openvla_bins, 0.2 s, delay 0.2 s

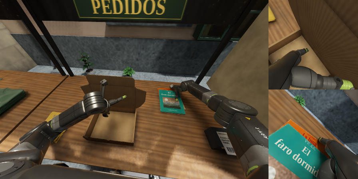R 364 51 833, 0 76 65, 3 -65 76, 96, tips 15 -37 106, 26 137 105, 4 143 111, -16 137 105, -35 120 90. L -91 117 546, 69 31 65, 72 -17 -68, 96, tips 80 10 104, 25 -136 106, 4 -142 112, -16 -136 107, -35 -119 90. Base. Camera 1463, 0 -70 -72

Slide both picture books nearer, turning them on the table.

135 138 117 127 140 140 255 128 128 128 128 130 125 128 125 130 128 126 130 128 128 128 128 128 128 128 128 128 254 128 128 128 128 128 128 128 128 128 128 128 128 128 128 128 128 128 128
